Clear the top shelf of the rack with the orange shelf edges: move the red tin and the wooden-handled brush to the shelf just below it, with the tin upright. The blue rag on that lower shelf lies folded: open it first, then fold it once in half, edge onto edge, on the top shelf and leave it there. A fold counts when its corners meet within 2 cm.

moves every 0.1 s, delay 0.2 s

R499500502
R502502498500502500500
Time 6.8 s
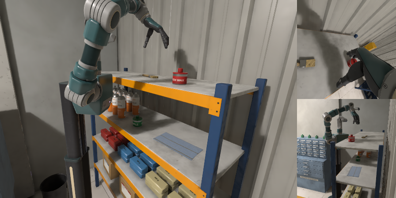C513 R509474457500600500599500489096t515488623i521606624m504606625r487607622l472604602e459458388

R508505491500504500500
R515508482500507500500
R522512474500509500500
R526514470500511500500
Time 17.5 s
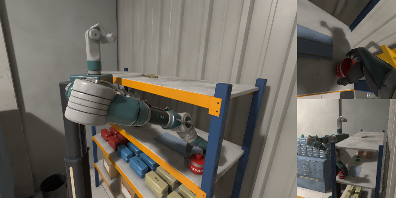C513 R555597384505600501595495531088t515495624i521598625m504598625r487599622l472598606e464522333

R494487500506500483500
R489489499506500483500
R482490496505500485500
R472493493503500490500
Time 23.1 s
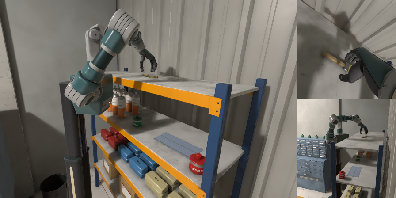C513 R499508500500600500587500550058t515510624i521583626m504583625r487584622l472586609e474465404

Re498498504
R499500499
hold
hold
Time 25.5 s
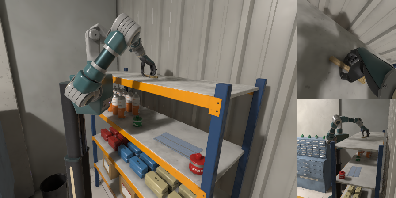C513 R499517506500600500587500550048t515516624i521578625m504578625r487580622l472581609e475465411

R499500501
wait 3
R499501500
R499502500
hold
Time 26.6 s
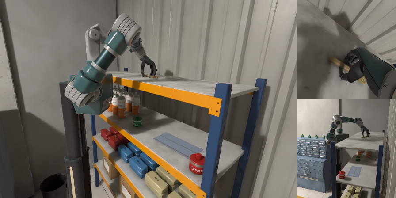C513 R499518507500600500587500550048t515515624i521578625m504578625r487580622l472581609e476465411

hold
Rt500503500i500497500m500497500r500497500l500498500
Rt500505500i500495500m500495500r500495500l500496500
Rr500494500l500496500
Ri500495500m500495500r500494500l500496500
Rt500505500i500495500m500495500r500494500l500496500
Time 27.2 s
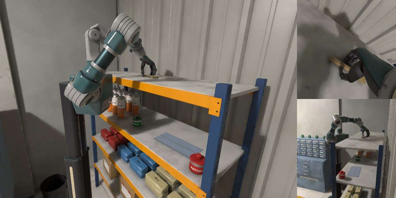C513 R499518507500600500587500550044t515516624i521575625m504575625r487576622l472579609e475465411

Rm500495500r500494500l500496500
Ri500495500m500495500r500494500l500495500
Rt501506500i500495500m500495500r500494500l500495500
Rm500495500r500494500l500495500
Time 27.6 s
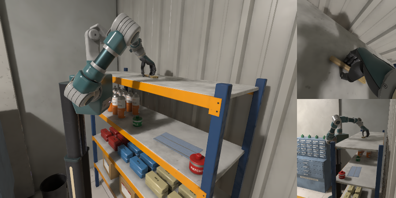C513 R499518507500600500587500550037t514517625i521570625m504569625r487569622l472574609e475465411

Rt501507500i500495500m500495500r500494500l500495500
Rt500507500i500495500m500495500r500494500l500495500
Rt500508499i500495500m500495500r500494499l500494500
Rt500509499i500495500m500495500r500494499l501494500
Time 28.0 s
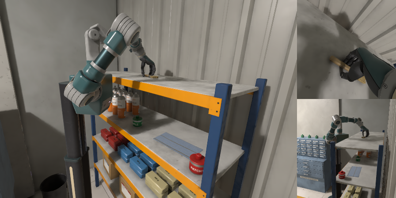C513 R499518507500600500587500550031t515519625i521565625m504564625r487563622l472568609e475465411

Rt500509499i500495500m500495500r500494500l501494500
Ri500495500m500495500r500495500l500494500
Rt500506500i500495500m500495500r501500500l500494500
Rt500501500i500494500m500495500r500502500l500494500
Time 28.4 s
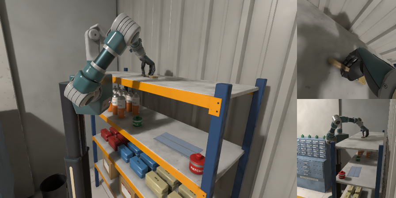C513 R499518507500600500587500550019t515525624i521559626m504558625r487556622l473561609e475465411

R498503500t501506499i500497499m500499499r500499500l500495500
Rt501514496i500494497m500497498r500499499
Rt502523493i499491495m500496497r500497499
Rt502524492i499489495m501494497r500497499
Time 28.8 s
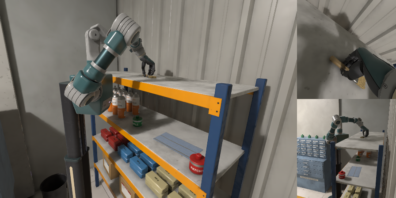C513 R499518507500600500587500550015t515525625i521556626m504554626r487555622l472554610e475465411

Rt502523493i499488496m501493497r500498499l500499500
Rr501497499
hold
hold
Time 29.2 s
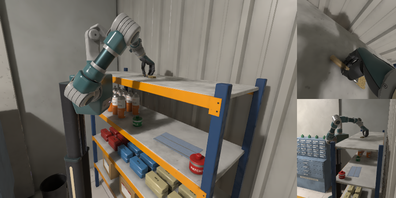C513 R499518507500600500587500550012t515528624i521556625m504555625r487553621l472552610e475465411

R498492497500499500500
R496483492500497500500
R491482476500492500500
R486489461500487500500e502504453
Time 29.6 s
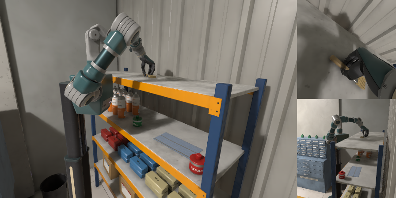C513 R499516506500600500586500551012t516528624i521557626m504555625r488553621l472552609e475465410

R484494450500485500500e502509443
R483497448500484500500e502516441
R483499449499484500500e501522442
R483499451499484500500e499525444
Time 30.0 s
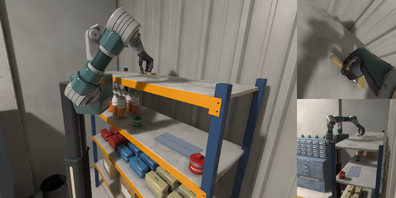C513 R494512489500600501575499566012t516528624i521557626m504555626r488553621l472552609e475467393

R483499452499484500500e497528446
R483499452499483500500e494531449
R484499451499483501500e491534451
R484499451499484501500t500522493i499487495r500498499e488535454
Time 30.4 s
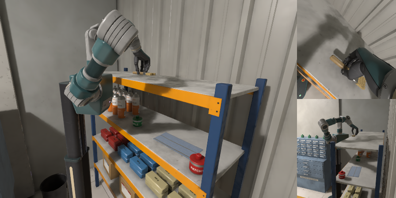C513 R486511465501600501555499584012t516528624i521557626m504555626r488553621l472552609e474480363

R484499451499484501500e485535458
R483498451499483500500e482536461
R483498451499483500500e479535464
R483499452499484501500e477533468
